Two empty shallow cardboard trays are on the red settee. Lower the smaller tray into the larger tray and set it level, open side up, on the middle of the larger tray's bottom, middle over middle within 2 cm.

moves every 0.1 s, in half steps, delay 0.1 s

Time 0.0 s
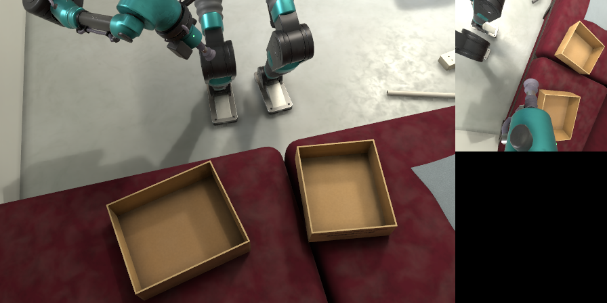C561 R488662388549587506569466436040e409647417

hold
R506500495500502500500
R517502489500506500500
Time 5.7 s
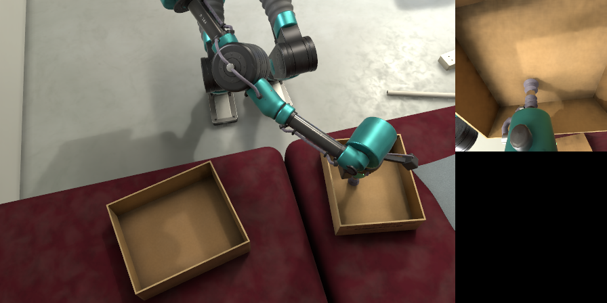C561 R563722344500600500513500401000e504662380

R500510500500500500500
hold
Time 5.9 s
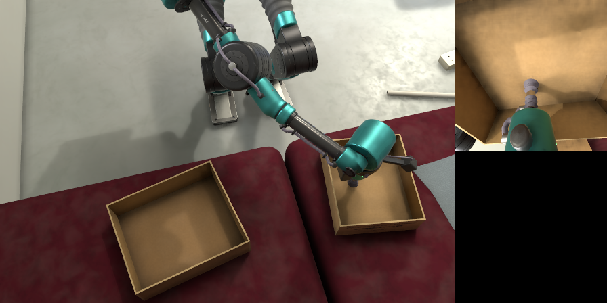C561 R563723344500600500513500401000e504662380

hold
R500500500
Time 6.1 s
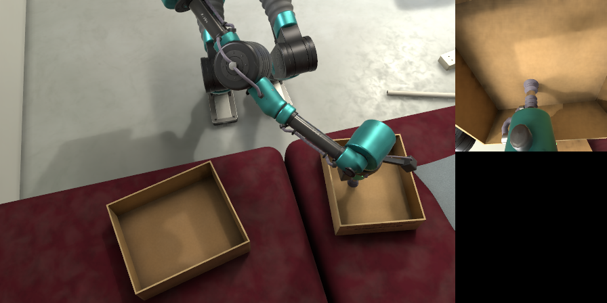C561 R563723344500600500513500401000e505662380

R498486501
R494460500
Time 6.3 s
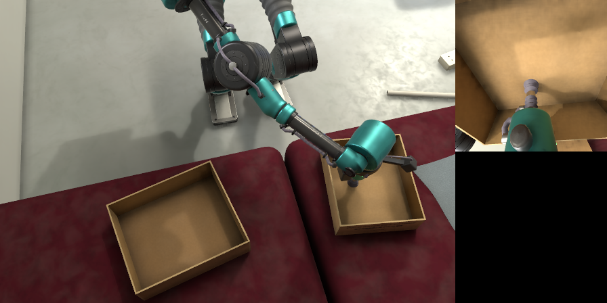C561 R563723344500600500513500401000e503662380

R486438499500502500500
R467424499500508500500
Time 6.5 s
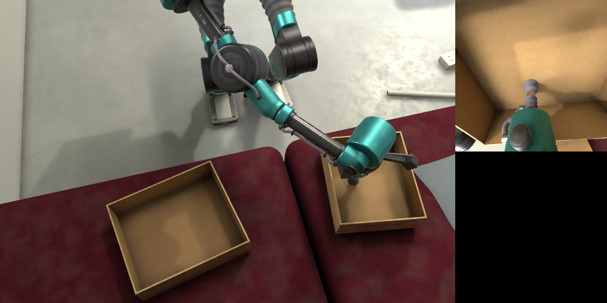C561 R562715344500600500513500401000e499662377

R446418498501516502500
R427430494501526502500
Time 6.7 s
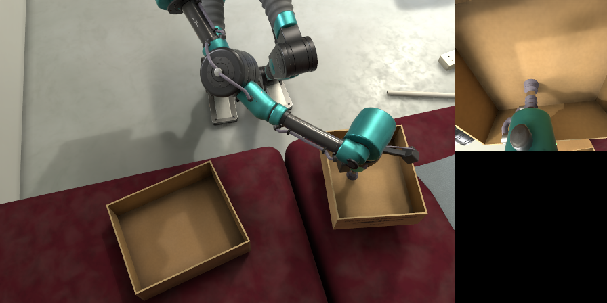C561 R558709344501600499509499400000e492662373

R417446491501534502500e420512479
R416464490503536500500
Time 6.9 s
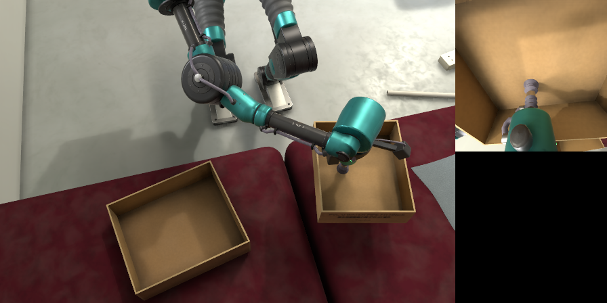C561 R549701343500600499498499400000e482663370

R417476488501538502500e423504486
R417484488501538502500e422494487
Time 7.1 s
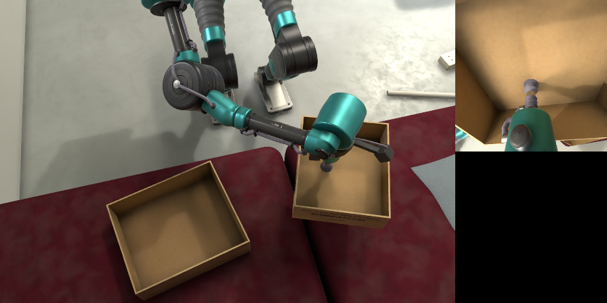C561 R540698342501600500485500401000e474664369

R416486487500538500500e420490492
R418490486500538500500e421488496
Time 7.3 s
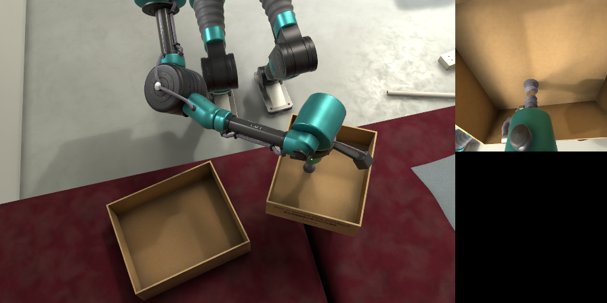C561 R531696341500600500470500404000e465663368

R419494484503536500500
R418496483503536500500
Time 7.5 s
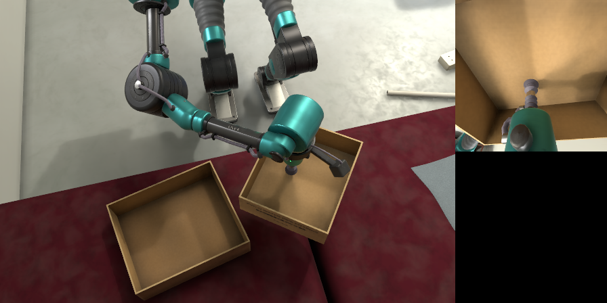C561 R522695339501600500457500410000e457662368

R418498483500538500500
R418500483498538501500
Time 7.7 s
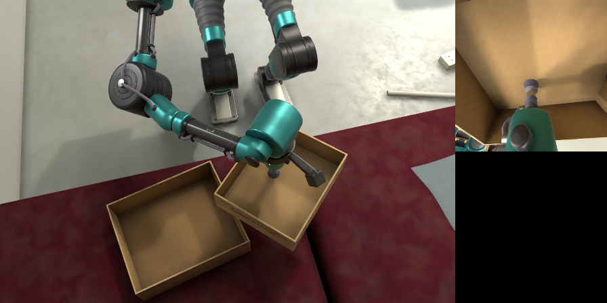C561 R513695337501600500445501417000e450662369

R418502483500536500500
R418504480500536500500
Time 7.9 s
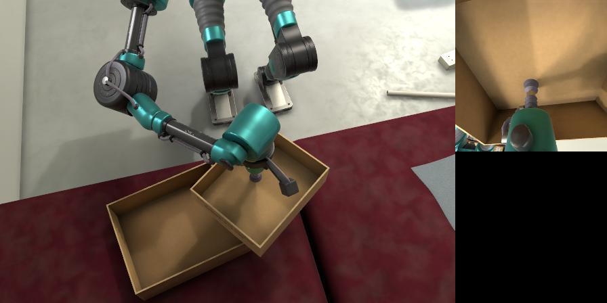C561 R504695335501600500433500426000e443662371

R417504478500536500500
R407508476501534502500
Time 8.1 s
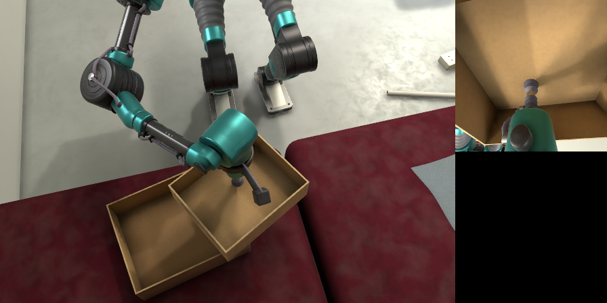C561 R495695333501600500424500436000e436662373

R400512474501530502500
R407516473500520500500
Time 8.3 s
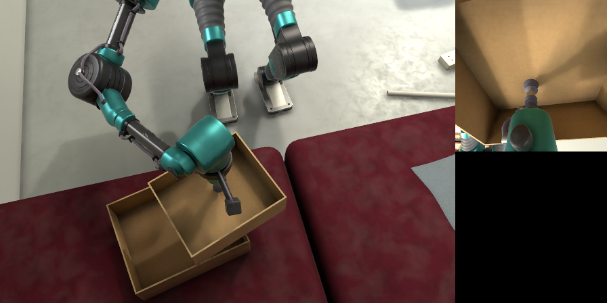C561 R484696330500600500416501446000e430661376

R421516475498510501500
R446516480498504501500
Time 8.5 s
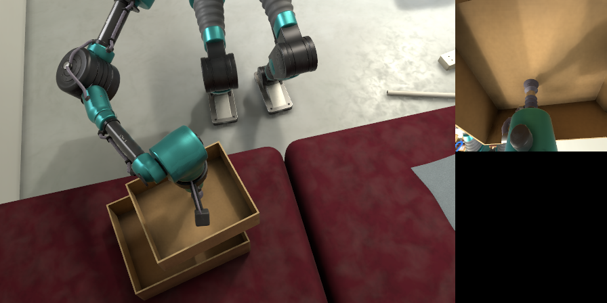C561 R475698327501600500413501451000e426661378

R468514487500502500500
R486508493
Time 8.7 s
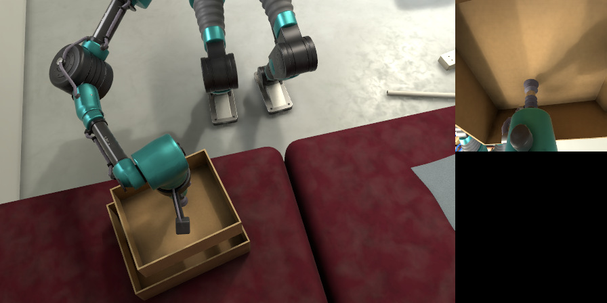C561 R470700325500600500412500452000e425661379

R496502498
hold
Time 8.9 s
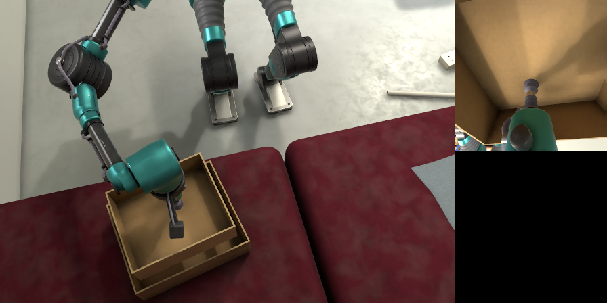C561 R468701325500600500412500452000e424661379

hold
R500506500
R500516500
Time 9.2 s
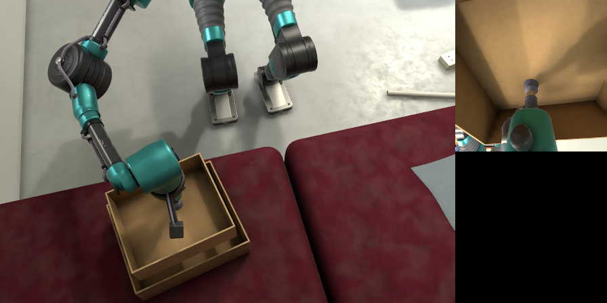C561 R468701325500600500412500452000e424661379

R501532502
R501544502
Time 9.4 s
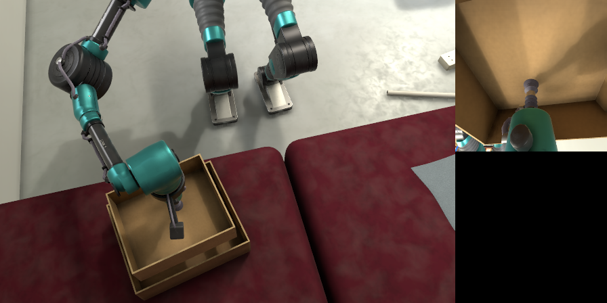C561 R468703325500600500412501452000e425662380

R500552500
R500556500
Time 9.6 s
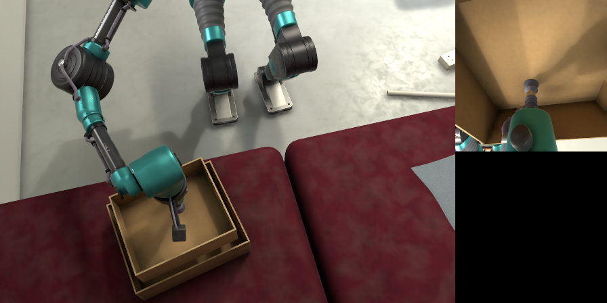C561 R469709325500600500412501452000e425664380

R500552500
R500544500
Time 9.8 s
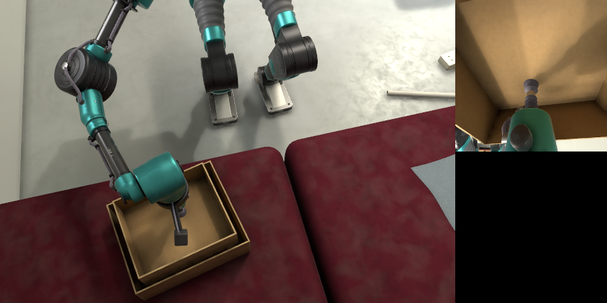C561 R469715325500600501412501452000e426666381

R498532501
R500522500
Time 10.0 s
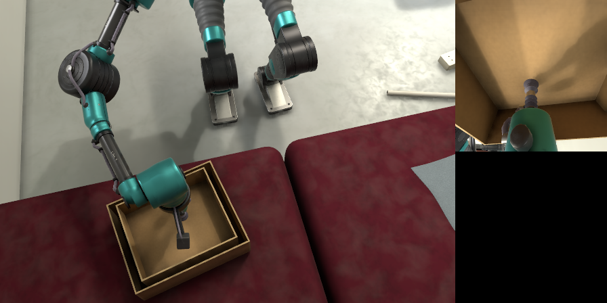C561 R468720325500600500412501452000e427668381

R500514500
R500512500
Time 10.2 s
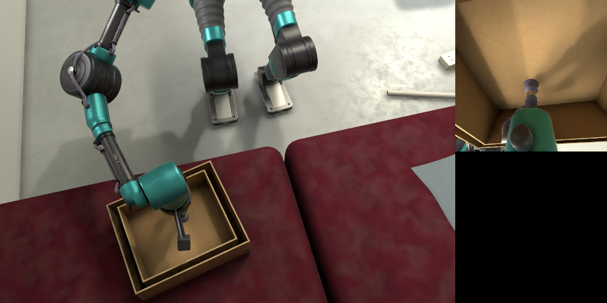C561 R468721325500600500412500452000e427668381

hold
hold
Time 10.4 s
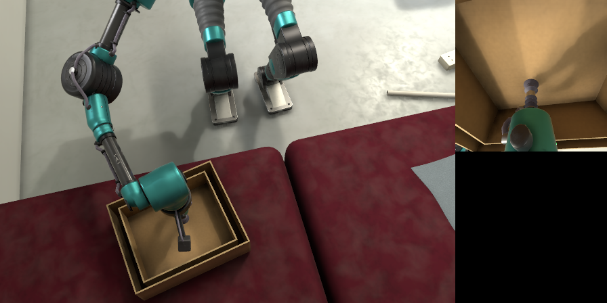C561 R468722325500600500412500452000e427668381

R500504500500500500530
R500502500
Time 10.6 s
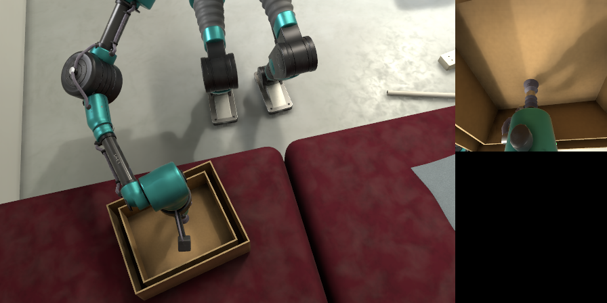C561 R468722325500600500412500452000e427668381

R500496500
R500488500
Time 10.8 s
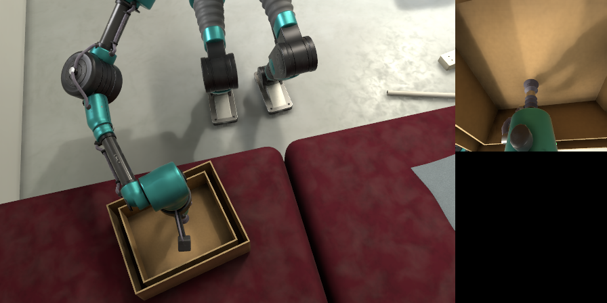C561 R468722325500600500412500452040e427668381

R500470500
R500454500497500500500
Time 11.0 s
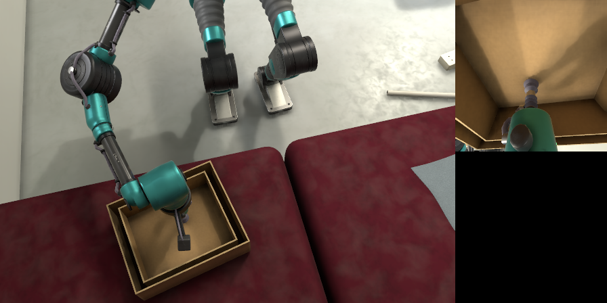C561 R468719325500600500412500452040e427667381

R501436502490500498500
R501424502482500497500
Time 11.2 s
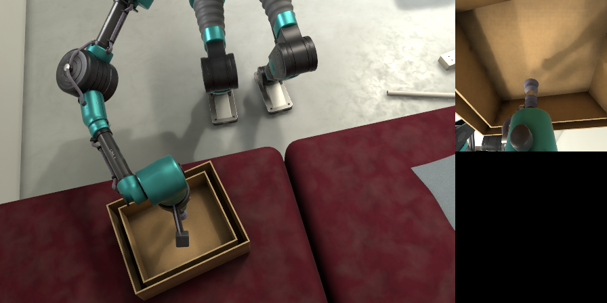C561 R469712325501600496412499452040e424665381

R503424503475500498500
R507428505471500496500
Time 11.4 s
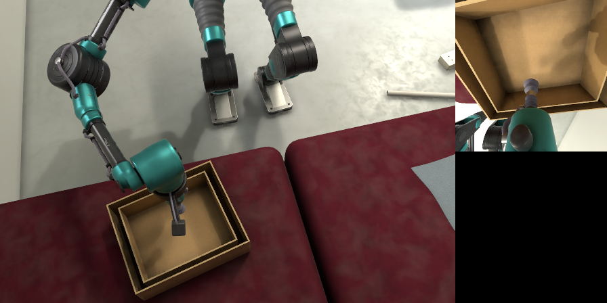C561 R469704325502599487412495452040e420662383

R512432508469500497500
R516436513469500497500
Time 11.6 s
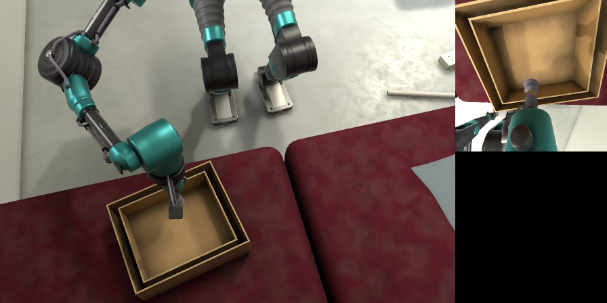C561 R470696326503597475412491453040e417660385

R525442518469500494500
R532452526471500496500
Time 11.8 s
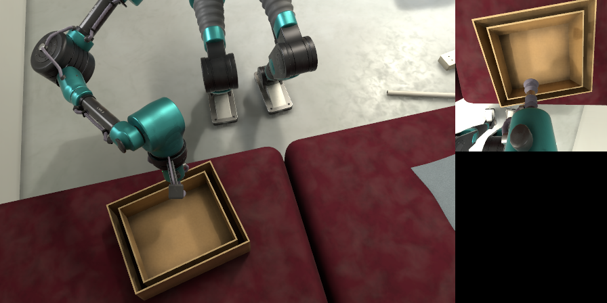C561 R473689328505593463412487455040e414658386

R528470521477500498500
R520484515487500497500
